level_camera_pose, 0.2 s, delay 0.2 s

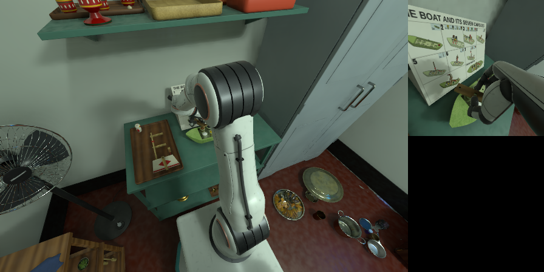R -35 653 669, -9 99 14, 73 -3 68, 11, tips 25 44 154, 25 88 156, 9 64 91, -14 60 82, -31 59 74. Base. Camera 788, 0 76 65, 100 0 0
R491663417491599514573497568011t500500500i500500500m500500500r500500500l500500500 B500500500

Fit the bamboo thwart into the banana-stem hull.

R505666420490597522583496556000t500503499i500497499
